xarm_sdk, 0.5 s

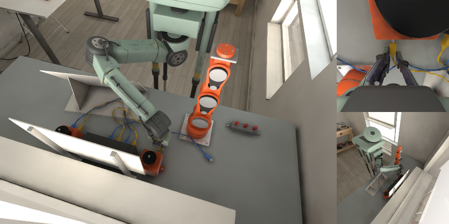R 640 56 56, -9 0 -100, -2 -100 0, 15. Base. Camera 934 152 860, -50 -11 -86, -27 96 3
arm.set_servo_cartesian([639.7, 56.3, 56.1, -179.9, 5.3, -1.0])
arm.set_gripper_position(104)
base.move(0.0, 0.0, 0.0)

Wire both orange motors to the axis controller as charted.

arm.set_servo_cartesian([653.2, 55.8, 56.1, -179.9, 5.3, -1.0])
arm.set_gripper_position(0)
base.move(0.1, 0.0, 0.0)
